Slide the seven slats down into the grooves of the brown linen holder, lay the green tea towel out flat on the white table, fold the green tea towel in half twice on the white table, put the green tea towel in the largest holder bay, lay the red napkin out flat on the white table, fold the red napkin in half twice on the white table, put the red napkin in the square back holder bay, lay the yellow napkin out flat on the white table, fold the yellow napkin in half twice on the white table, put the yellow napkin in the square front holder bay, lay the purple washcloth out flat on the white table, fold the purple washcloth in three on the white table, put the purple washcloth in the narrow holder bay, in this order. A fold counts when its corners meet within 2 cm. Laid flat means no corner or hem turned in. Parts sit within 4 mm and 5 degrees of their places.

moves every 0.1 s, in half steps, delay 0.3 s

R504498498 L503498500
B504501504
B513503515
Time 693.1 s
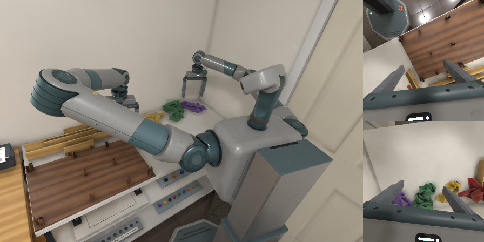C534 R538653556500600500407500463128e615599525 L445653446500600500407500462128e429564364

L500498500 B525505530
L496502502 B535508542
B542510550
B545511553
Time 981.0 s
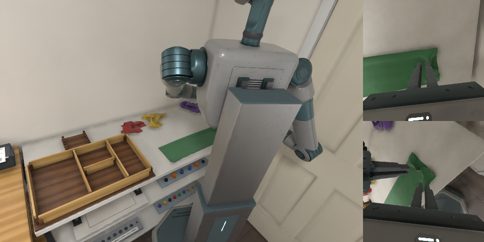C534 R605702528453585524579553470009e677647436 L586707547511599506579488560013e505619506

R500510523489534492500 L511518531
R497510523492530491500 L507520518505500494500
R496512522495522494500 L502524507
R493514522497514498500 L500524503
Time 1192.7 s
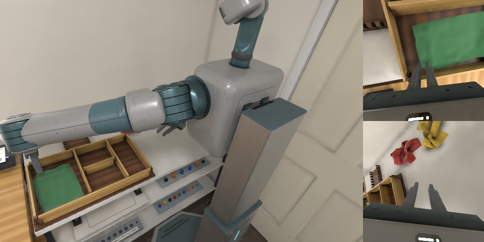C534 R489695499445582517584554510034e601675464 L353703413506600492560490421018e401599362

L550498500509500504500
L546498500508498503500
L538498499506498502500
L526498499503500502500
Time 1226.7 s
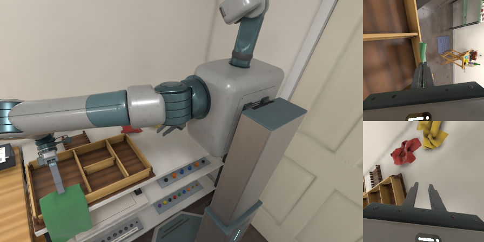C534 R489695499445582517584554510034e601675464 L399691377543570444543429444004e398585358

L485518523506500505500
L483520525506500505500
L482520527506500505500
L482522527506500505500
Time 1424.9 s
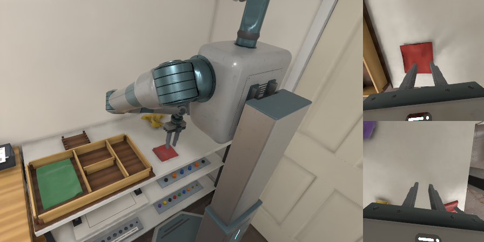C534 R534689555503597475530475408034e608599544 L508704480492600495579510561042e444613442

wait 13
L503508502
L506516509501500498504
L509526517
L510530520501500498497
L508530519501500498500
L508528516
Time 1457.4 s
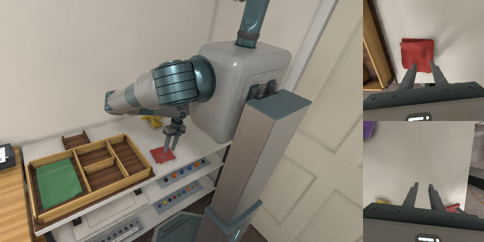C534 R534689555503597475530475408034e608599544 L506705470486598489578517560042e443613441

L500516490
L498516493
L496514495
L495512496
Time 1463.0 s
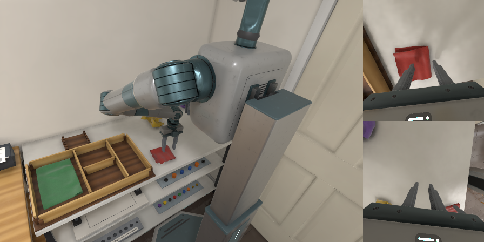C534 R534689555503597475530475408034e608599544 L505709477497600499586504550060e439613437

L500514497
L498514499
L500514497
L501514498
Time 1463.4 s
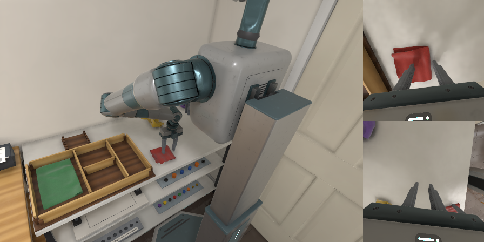C534 R534689555503597475530475408034e608599544 L505712477497600498586504551060e440614437

L501512498
L500510497500500500503
hold
L500506497500500500494
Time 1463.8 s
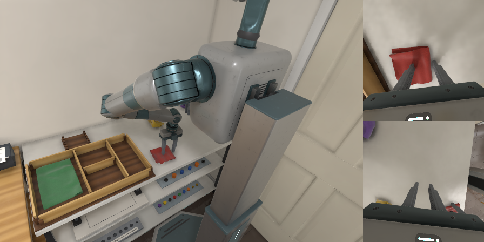C534 R534689555503597475530475408034e608599544 L505714477497600499586504551060e441615436

hold
L498506496499500502490
L496506495
L494506495500500503487
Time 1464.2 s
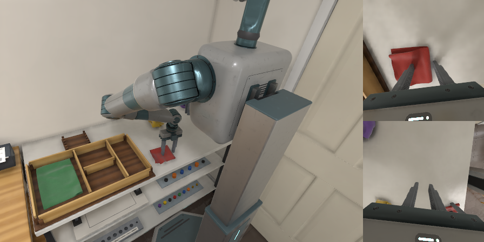C534 R534688555503597475530475408034e608599544 L505715477497600499586503551062e441616436

L492506494
L490504493500500503490
L490504493499500502500
L490504493499500502497
hold
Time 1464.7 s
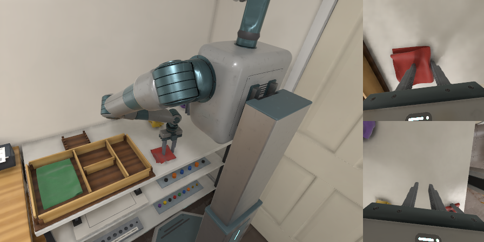C534 R534689555503597475530475408034e608599544 L505715477497600499586503550050e440616436

L493506492499500502496
L492506491
L493504492498500503497
L492504491
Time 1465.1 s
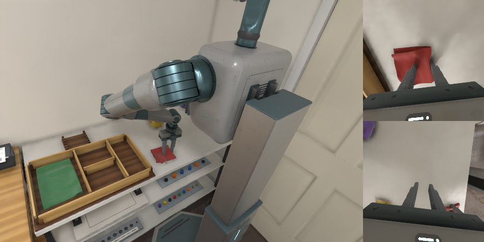C534 R534689555503597475530475408034e608599544 L504715476497600499586503550044e440615435

L493504492499500504497
L492504491
L490504493500500503497
hold
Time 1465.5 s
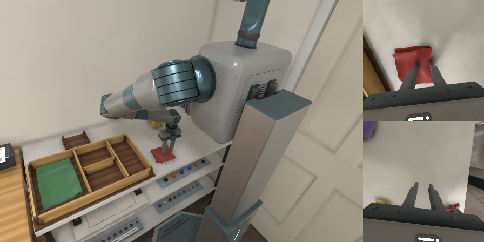C534 R534689555503597475530475408034e608599544 L503715476496600498586504550038e440615436

L490506493498500503500
hold
hold
hold
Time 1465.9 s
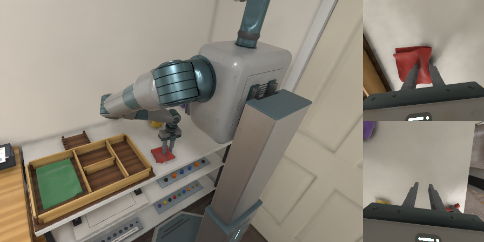C534 R534689555503597475530475408034e608599544 L503715476495600499586505550034e440615435

L492506491499500502497
L490506493498500503504
L490506493
L490506493499500504507
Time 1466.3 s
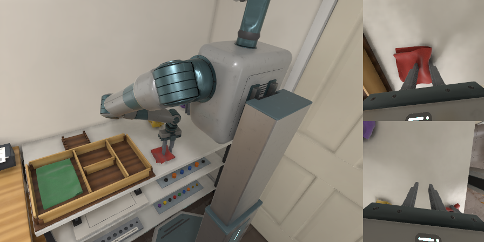C534 R534689555503597475530475408034e608599544 L503715476495600498586505550034e440615436

L489506492
L489506492499500504506
L487506490496500505500
L489506492496500505506
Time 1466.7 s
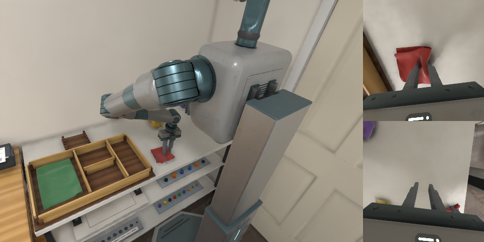C534 R534689555503597475530475408034e608599544 L503715476495600497586506550026e440615436

hold
L489506492499500504506
L487506490
L489506492499498504507
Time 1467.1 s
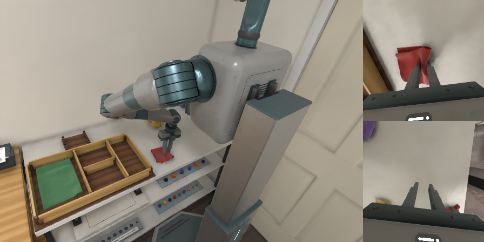C534 R534689555503597475530475408034e608599544 L502715475494600497586507550021e440615436

L489506492
L489506492498500503506
L489506492
L490504490499500502506
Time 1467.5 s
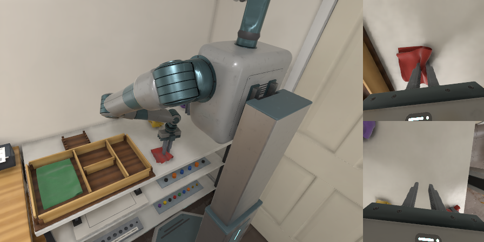C534 R534689555503597475530475408034e608599544 L501715475493600497586508550017e440615436

hold
L493502492
L495502494499500502506
L494502495
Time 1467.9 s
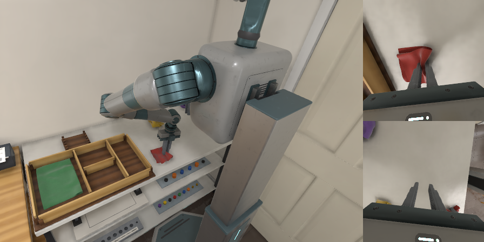C534 R534689555503597475530475408034e608599544 L500715474492600496586509550012e439615436

hold
hold
hold
L498502496502500501504
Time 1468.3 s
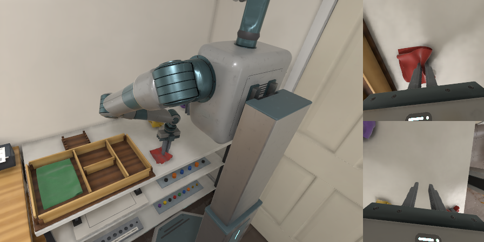C534 R534689555503597475530475408034e608599544 L500715474492600496586509550011e439615435

hold
L500502497500500500490
hold
L500502497
hold
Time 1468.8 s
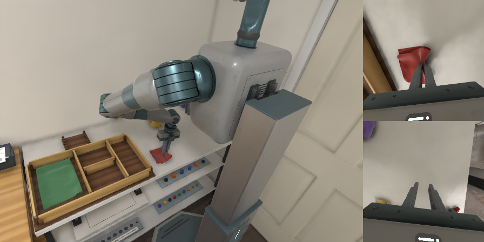C534 R534689555503597475530475408034e608599544 L499715474491600496586510550008e439614435

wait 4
L500496497
L498492496500500503500
L498484496
L496478495499500504500
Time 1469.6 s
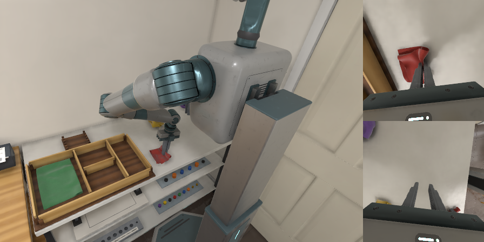C534 R534689555503597475530475408034e608599544 L499715474491600495586510550005e439614436

L496472495498500503500
L495470494496500505500
L493466492495498506500
L493460492495496506500e500474520
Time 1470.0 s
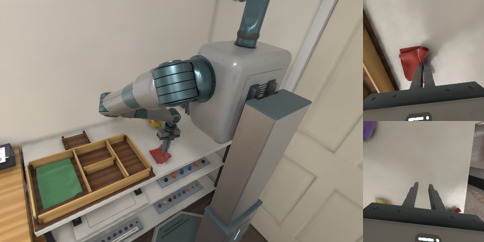C534 R534689555503597474530475408034e608599544 L499713473490599495586511550005e439614436

L490456493496496509500
L488454493496496509500
L487454490494494508500
L486454492494494508500
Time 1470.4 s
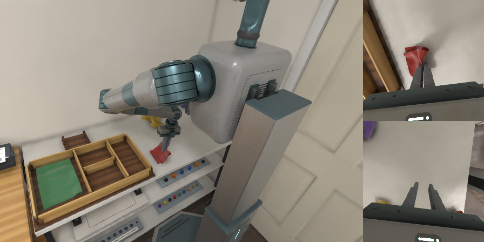C534 R534689555503597475530475408034e608599544 L498707473487599493585515551005e438611438

L489460492494496508500
L490466493497498508500
L495478494496498505500
L498488496
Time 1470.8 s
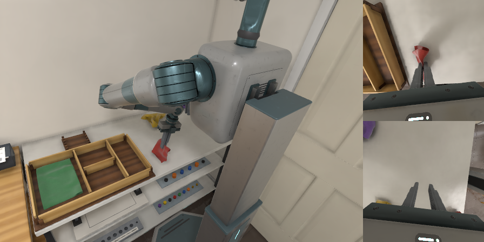C534 R534689555503597475530475408034e608598544 L496699471482598489582521553005e437606441

hold
hold
hold
hold
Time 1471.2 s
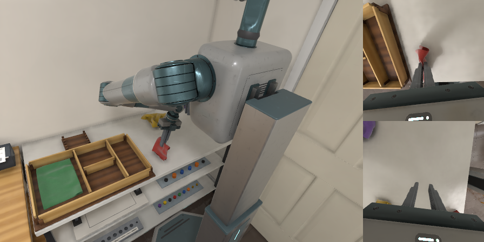C534 R534689555503597475530475408034e608598544 L495696471480597487581524553005e437604442

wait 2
L495490496
L492478497500498503500
L482458497499498504500
L477444497496496505500
L470432497495496506500
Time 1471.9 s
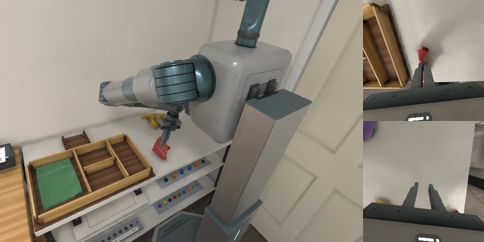C534 R534689555503597475530475408034e608598544 L495695471480597487581524553005e437604443

L462428494495494506500
L450432492495496506500
L437444487495496506500
L419456481495496506500
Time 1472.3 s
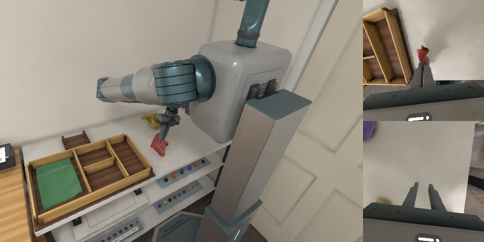C534 R534689555503597475530475408034e608598544 L492687471478596486579527555005e435599443

L404466477495496506500
L395472473
L391476472496498505500
L391478472496498505500
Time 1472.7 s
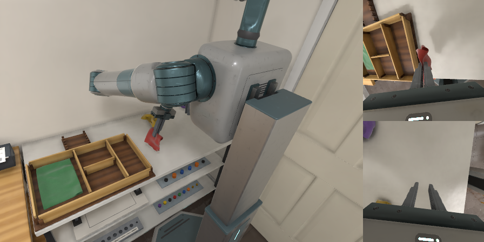C534 R534689555503597474530475408034e608598544 L482677469475595483577531556005e428591441

L391480472495496506500
L392482470
L391486467496498505500
L393492466
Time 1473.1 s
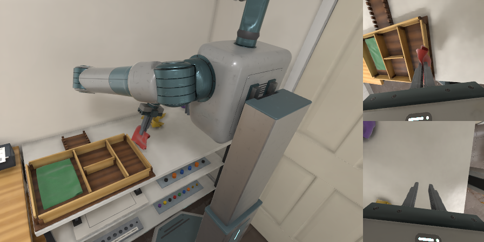C534 R534689555503597475530475408034e608598544 L464673465473594480575534556005e417585431

L394496464499500504500
L395502463499500504500
L395502463
L394504461498500503500
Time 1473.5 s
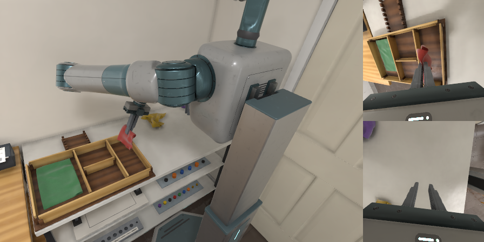C534 R534689555503597474530475408034e608598544 L448671461471593478574536557005e409579419

L394504461
L395506460498500503500
L398510462e481482443
L408516465
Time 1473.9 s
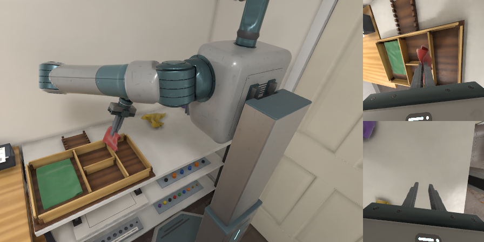C534 R534689555503597475530475408034e608598544 L430671455469592477573538556005e403576406

L419522468500500503500
L435530470
L446538472
L458540476
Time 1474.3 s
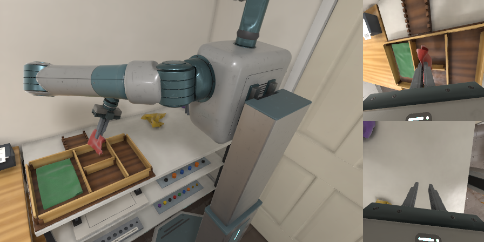C534 R533689555503597475530475408034e608599544 L413673449469592476573539556005e400573396

L467540480
L481538485
L489536492
R501498498 L496534495
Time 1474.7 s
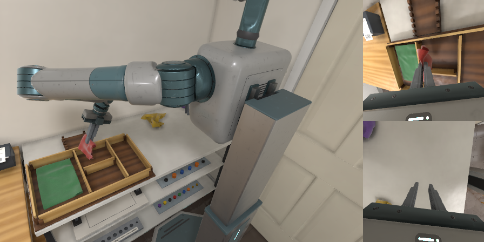C534 R533689555503597475530475408034e608598544 L400680443468592476573540556005e399574390

L498532496
L500524497
L501516498
L501508498
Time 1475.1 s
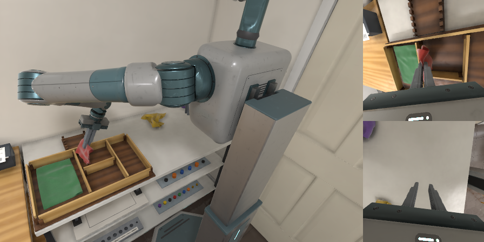C534 R533689555503597475530475408034e608598544 L398686441468592476573540556005e400578390

hold
hold
hold
hold
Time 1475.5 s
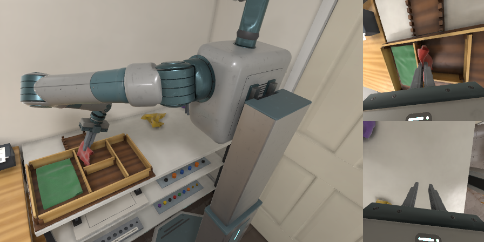C534 R533689555503597475530475408034e608598544 L397690441468592476573540556005e400580390

hold
hold
L503498500
hold
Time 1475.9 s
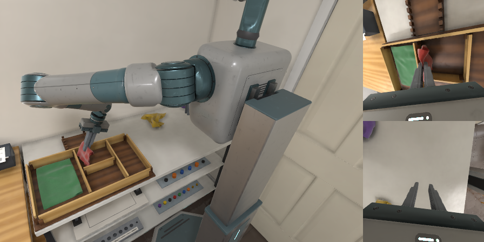C534 R533689555503597475530475408034e608598544 L397690441468592476573540556005e400580390

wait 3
L504500498
L507504500
L512508504
L516512509
L520512513
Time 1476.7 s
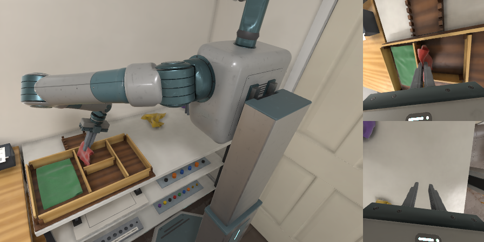C534 R533689555503597475530475408034e608598544 L398690442468592476573540556005e400580390

L522514514
L523514513
L523514513501500498500
L523516513
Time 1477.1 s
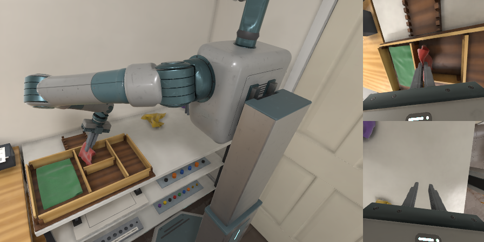C534 R533689555503597475530475408034e608598544 L400692443468592476573540556005e401581393

L522516514502500497500
L522518514502500497500
L522518514504500495500
L522520514504500495500
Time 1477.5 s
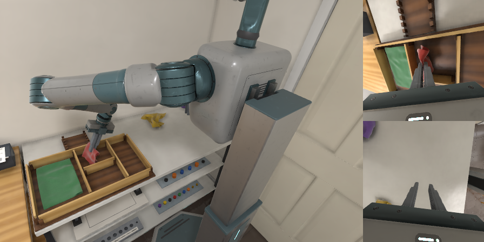C534 R533689555503597475530475408034e608598544 L403694445468592476573540556005e402584396

L520522513505500494500
L517524511505500494500
L516524509505500494500
L516526509508500493500e506512509
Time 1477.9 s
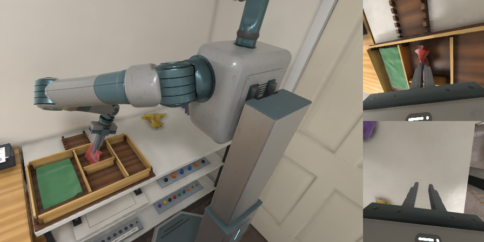C534 R533689555503597475530475408034e608598544 L406698448470593477574537556005e404586398

L516526509508500493500e505512506
L512528507509500492500
L511528506507500490500
L509528504508500489500
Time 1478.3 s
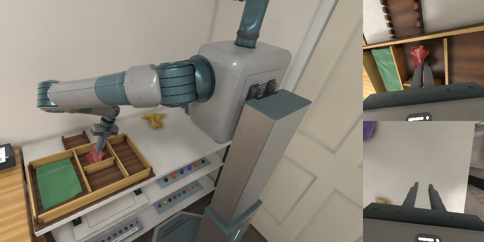C534 R533689555503597475530475408034e608599544 L410703450474595480575533558005e405589399

L508526503508500489500
L506522502507500490500
L503516500505500494500
hold
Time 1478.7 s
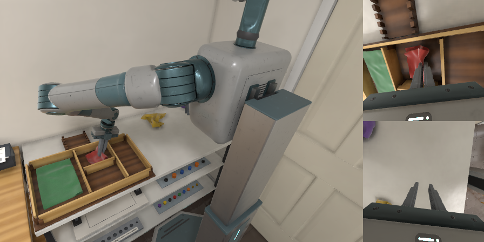C534 R533689555503597475530475408034e609599544 L411708452479597485577526559005e405591398

hold
L501500498
hold
hold
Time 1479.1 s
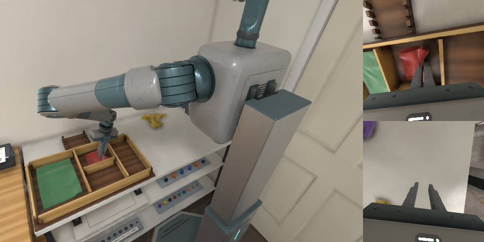C534 R533688555503597475530475408034e609599544 L412711452483598488578521560005e405592396

hold
L503498500501500498515
L504498501504500495509
L506496502505500494500
L508496503506500492508
L508496503506500492500
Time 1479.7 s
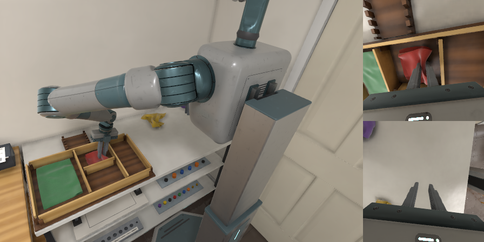C534 R533689555503597475530475408034e608599544 L412711452484598488578520560018e405593396

L509498504506500492508
L508498503506500492500
L508496503506500492504
L506492502506500492500
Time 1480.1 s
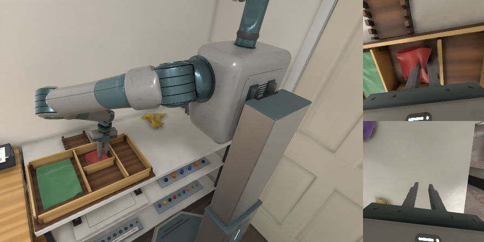C534 R533689555503597475530475408034e608599544 L413711453488599491578515560031e405592394

L504486501505500494500
L503478500504500495500
L503472500
L501468498502500497500
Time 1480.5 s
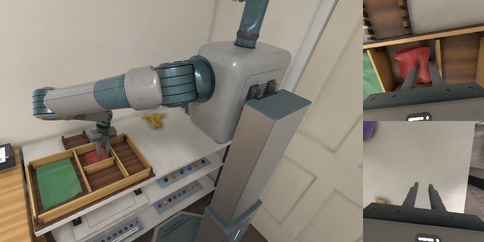C534 R533689555503597475530475408034e609599544 L414711454492600494579510561034e404592392

L500468497502500497500
L500466497502500497500
L500464497
L501460498501500498500
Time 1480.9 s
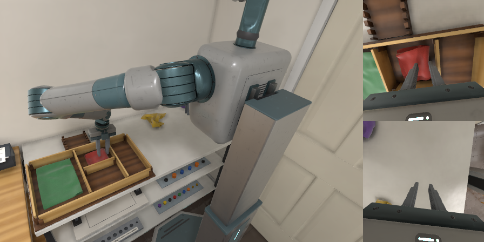C534 R533689555503597475530475408034e608599544 L414706454495600496579506561034e403590389

L502460497
L501460498
L501466498
L501476498
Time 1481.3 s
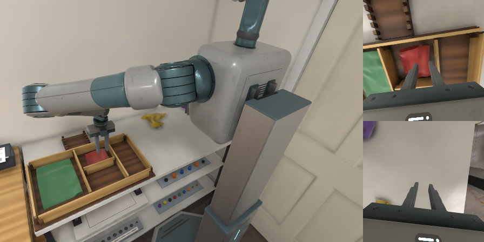C534 R533689555503597475530475408034e608599544 L414700454496600497579505561034e402586386

hold
hold
hold
hold
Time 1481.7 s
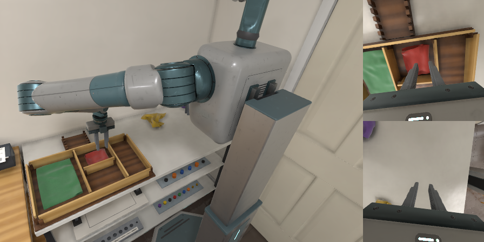C534 R533689555503597475530475408034e608599544 L414695454496600497579505561034e400584385

L496500489501500498505
L489502479502500497512
L483504467504500495500
L480504460505500494507
L477504455505500494500
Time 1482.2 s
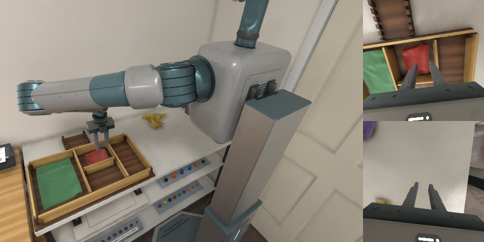C534 R533689555503597475530475408034e608599544 L414695454496600497579504561038e400583384

L477504455505500494507e496488456
L477504455505500494500
L477504455506500495505
L480502460
